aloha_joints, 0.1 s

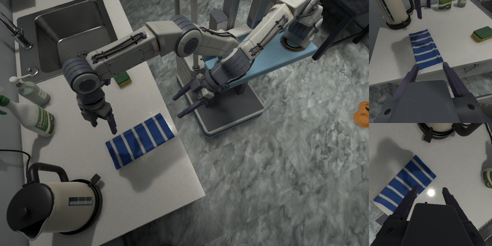R joints 77 42 45 0 80 -35, 414 -763 1047, 6 -23 -97, -68 -72 14, 64. L joints -70 41 63 36 37 -50, 441 -496 1038, -10 -75 -66, -99 14 0, 64. Torso joints 608. Camera 754 -575 1630, -38 11 -92, 39 92 -5
[-1.216, 0.713, 1.100, 0.634, 0.639, -0.875, 0.80, 1.343, 0.730, 0.780, 0.002, 1.388, -0.604, 0.79, 0.608]

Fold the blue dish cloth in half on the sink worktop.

done
